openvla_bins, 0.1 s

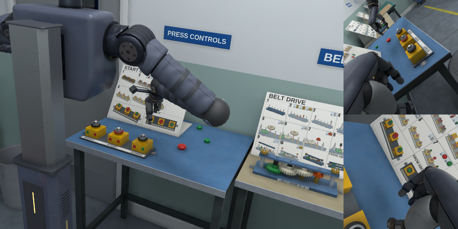R -102 17 1444, -10 90 42, -19 -43 88, 26, tips 15 19 125, 15 75 125, 6 44 74, -10 40 66, -21 39 59. L -567 -130 1598, 14 96 25, -85 -1 53, 19, tips 15 -23 125, 15 -70 125, 6 -43 74, -10 -41 66, -22 -39 59. Camera 700, 8 -92 -38

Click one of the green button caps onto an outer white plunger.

145 130 130 126 132 129 69 128 128 128 128 128 128 128 128 128 128 128 128 128 128 128 128 128 128 128 128 128 51 128 128 128 128 128 128 128 128 128 128 128 128 128 128 128
